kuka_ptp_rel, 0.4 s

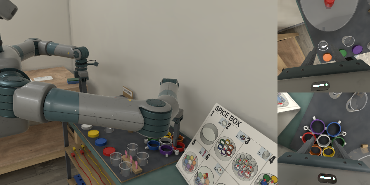R joints 83 41 -87 90 -96 88 -156, 662 -263 28, 0 0 -100, -42 91 0, 80. L joints 87 62 -88 123 -92 90 -127, 495 324 73, 0 0 -100, -14 -99 0, 62. Torso joints 682. Base. Camera 5 -1057 646, 50 79 -35, 85 -53 2

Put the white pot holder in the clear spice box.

R: PTP_REL {A1 5.77, A2 0.07, A3 2.49, A4 0.13, A5 4.37, A6 6.28, A7 0.06}
R: GRIP(68.0)
